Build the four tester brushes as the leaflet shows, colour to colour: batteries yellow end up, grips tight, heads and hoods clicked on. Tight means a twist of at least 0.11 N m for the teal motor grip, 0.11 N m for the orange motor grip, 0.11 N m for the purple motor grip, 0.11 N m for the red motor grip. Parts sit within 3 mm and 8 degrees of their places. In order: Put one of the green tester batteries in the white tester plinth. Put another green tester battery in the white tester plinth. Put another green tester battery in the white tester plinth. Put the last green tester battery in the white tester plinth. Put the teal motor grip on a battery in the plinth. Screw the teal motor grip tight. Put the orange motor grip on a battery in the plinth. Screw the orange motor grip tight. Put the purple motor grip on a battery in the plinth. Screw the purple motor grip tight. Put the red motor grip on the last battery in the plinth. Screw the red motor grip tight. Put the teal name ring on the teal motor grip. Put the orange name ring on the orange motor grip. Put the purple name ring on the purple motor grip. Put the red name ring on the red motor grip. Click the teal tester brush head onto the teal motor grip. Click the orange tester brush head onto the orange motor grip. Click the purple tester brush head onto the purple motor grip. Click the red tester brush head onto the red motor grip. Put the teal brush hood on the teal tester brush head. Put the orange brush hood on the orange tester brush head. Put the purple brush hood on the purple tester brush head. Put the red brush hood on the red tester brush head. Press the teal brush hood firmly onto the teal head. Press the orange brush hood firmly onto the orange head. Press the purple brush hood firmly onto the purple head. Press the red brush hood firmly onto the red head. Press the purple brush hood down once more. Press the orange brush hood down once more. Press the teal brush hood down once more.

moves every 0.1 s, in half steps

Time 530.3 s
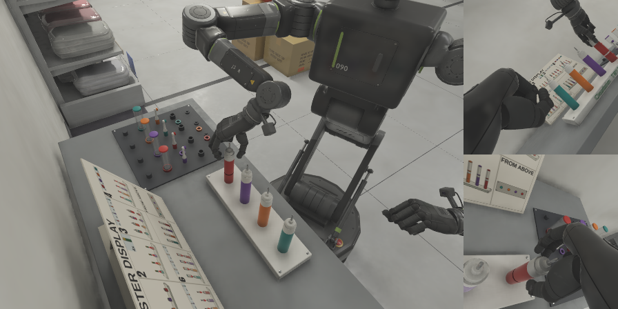C546 R500652395498600498400498500042t515518625i524576625m506575625r490540564l478539556e478586454 L596657340421561489562577484000t535435602i521458564m506460564r490462559l478463555e707603365

R497498503503488497500r500500502
R497498503503476497500l500500502
R497498503502462499500
R500498503502450499500
R500498503500428500500e482486569
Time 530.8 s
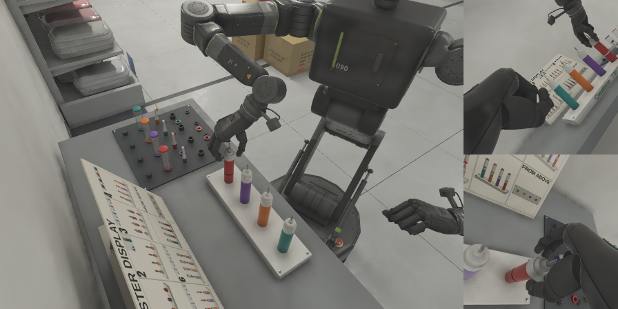C546 R499652394500600501403500474042t515518625i524576625m506575625r490540566l478539559e476585460 L596657340421561489562577484000t535435602i521458564m506460564r490462559l478463555e707603365

R500500503499406498500e482486592
R498498504499396498500e485490608
R498500504499394498500e493496602
R498496501499398498500
R500500500499406498500e501486561
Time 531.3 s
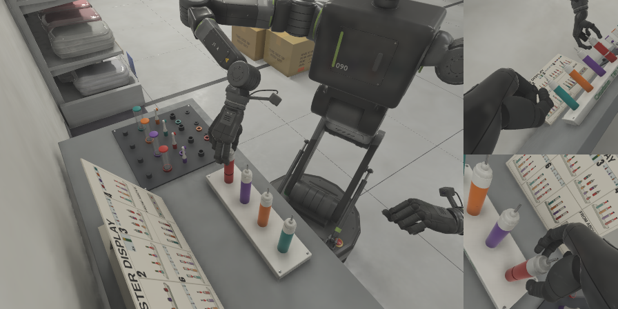C546 R500652394500600501460501408042t515518625i524576625m506575625r490540566l478539559e473582483 L596657340421561489562577484000t535435602i521458564m506460564r490462559l478463555e707603365

R499498498499418498500e503478536 Le500500500
R497498500499430498500e501480517
R497496500499436498500e502486506 Le501500502
R497498500499440498500e500498500
R499498498499438498500e497524497
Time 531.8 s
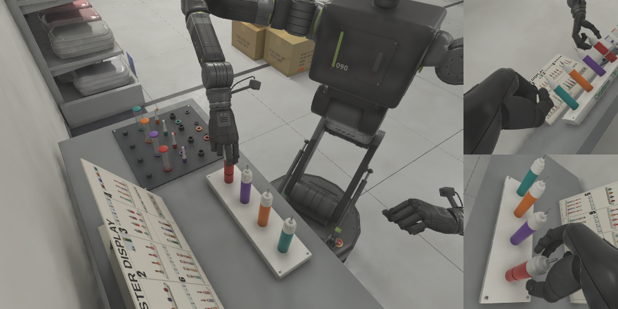C546 R500652393500600501523501403042t515518625i524576625m506575625r490540566l478539559e474578488 L596657340422561489562577484000t535435602i521458564m506460564r490462559l478463555e707603365

R500500500500436500500e495546494
R501502502500434500500e496558488
R500500500500420500500e496556470
R500496500499406498500e500538446
R501500502499412498500e502524439
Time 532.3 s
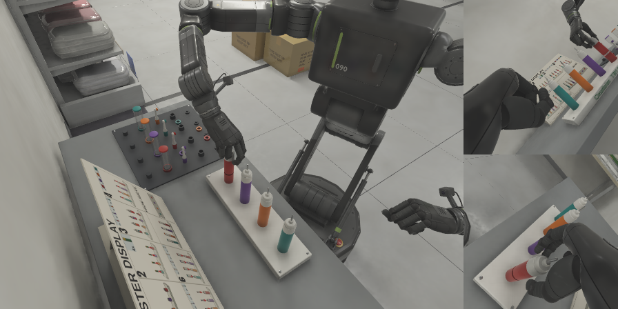C546 R501652393500600501579500439042t515518625i524576625m506575625r490540566l478539559e473590481 L596657340422561489562577485000t535435602i521458564m506460564r490462559l478463555e707603365

R502496499499432498500e504508445
R500502500500460500500
R498498501
hold
R500498503t500502500i499499500m500498500
